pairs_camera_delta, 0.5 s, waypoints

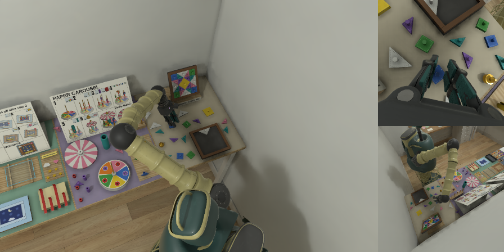R -94 -26 1878, 35 69 64, -51 71 -49, 25. Base. Camera 2452, 10 -51 -85

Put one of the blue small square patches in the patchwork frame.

position x=+0 y=+6 z=+12 rotation rx=+0.1 ry=-0.3 rz=+0.1 | base forward=+0 left=+0 turn_left=+0.0
